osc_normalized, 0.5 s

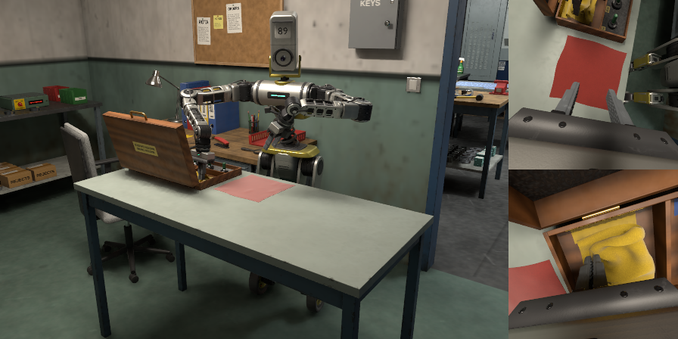R 479 -207 34, 11 -3 -99, -21 -98 1, 3. L 418 114 206, -8 -53 -85, -99 14 0, 49. Base. Camera 2037 950 680, -83 -47 -30, -49 87 -1

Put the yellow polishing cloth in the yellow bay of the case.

[0.114, 0.030, -0.005, -0.032, -0.128, -0.160, 0.89, 0.000, 0.000, 0.000, 0.000, 0.000, 0.000, 0.11, 0.000, 0.000, 0.000]
